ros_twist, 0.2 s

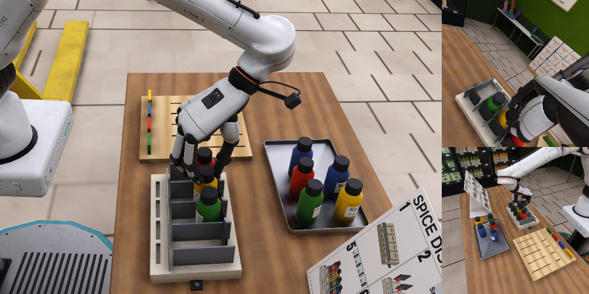R 551 -143 982, 1 -1 -100, -91 -42 0, 25, tips 22 42 176, 34 88 178, 8 88 177, -14 61 79, -31 59 72. Base. Camera 534 -839 1644, 5 76 -65, 100 -1 6

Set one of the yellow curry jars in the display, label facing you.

twist: {linear: {x: 0.003, y: -0.004, z: -0.001}, angular: {x: 0.00, y: 0.00, z: 0.00}}
gripper: {position: 0.011}
thumb: {thumb_x: -0.006, thumb_y: -0.065, thumb_z: 0.025}
index: {index_x: 0.005, index_y: 0.031, index_z: 0.014}
middle: {middle_x: 0.001, middle_y: 0.029, middle_z: 0.010}
ring: {ring_x: 0.000, ring_y: 0.000, ring_z: 0.000}
little: {little_x: 0.000, little_y: 0.000, little_z: 0.000}
cmd_vel: {linear: {x: 0.000, y: 0.000}, angular: {z: 0.00}}
